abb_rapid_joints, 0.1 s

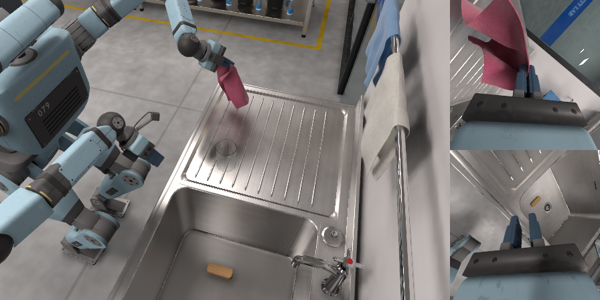R joints 99 39 -94 122 -120 78 23, 557 -119 1035, 61 11 -79, 74 -45 50, 17. L joints 127 42 -124 110 57 -81 31, 661 317 1117, 69 45 -57, 28 56 78, 2. Torso joints 217. Camera 944 -663 1831, -19 62 -76, 96 29 0
T_ROB_R: MoveAbsJ [99.1,38.8,-93.9,122.5,-120.0,77.8,22.9], vmax, fine, tool0;
T_ROB_R: g_MoveTo 17.0;
T_ROB_L: MoveAbsJ [126.6,42.1,-124.3,110.4,56.6,-81.3,31.3], vmax, fine, tool0;
T_ROB_L: g_MoveTo 1.9;
Set_torso [216.8];

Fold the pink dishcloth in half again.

T_ROB_R: MoveAbsJ [99.1,38.8,-93.9,122.5,-120.1,77.8,22.9], vmax, fine, tool0;
T_ROB_L: MoveAbsJ [127.5,45.2,-124.6,113.0,54.5,-75.0,21.5], vmax, fine, tool0;
T_ROB_L: g_MoveTo 0.0;
